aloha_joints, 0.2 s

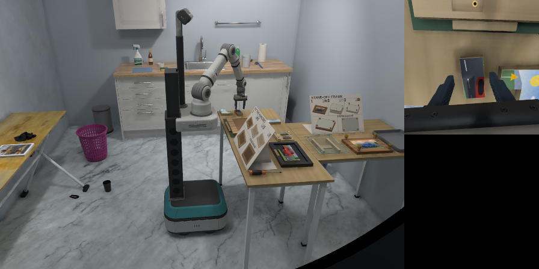R joints -45 48 102 0 30 129, 437 382 867, 0 -1 -100, -99 -12 0, 61. Torso joints 580. Base. Camera -129 -2016 1802, 9 89 -44, 100 -10 0
[-0.793, 0.831, 1.788, -0.008, 0.531, 2.247, 0.56, 0.580, 0.000, 0.000, 0.000]

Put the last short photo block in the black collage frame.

[-0.794, 0.843, 1.785, 0.000, 0.520, 2.242, 0.56, 0.580, 0.000, 0.000, 0.000]
